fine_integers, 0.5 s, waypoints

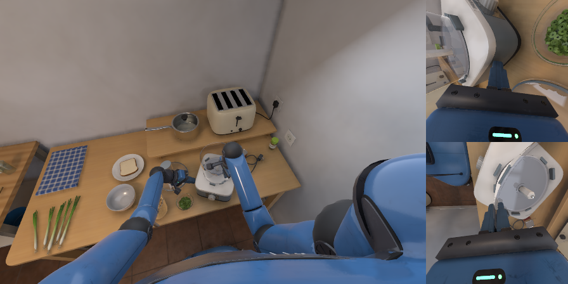R 458 -178 224, 8 2 -100, 98 19 8, 7. L 528 -11 92, 0 -70 -71, 0 71 -70, 0. Base. Camera 103 -19 981, 59 -15 -79, -25 -97 0
45802,-17834,22409,19616,23910,990,733,52815,-1108,9201,-62,29025,-11922,0,0,0,0

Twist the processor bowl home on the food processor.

45664,-17173,22479,20615,23090,1106,41,52846,-1176,9278,-72,29008,-11967,0,-4,8,1
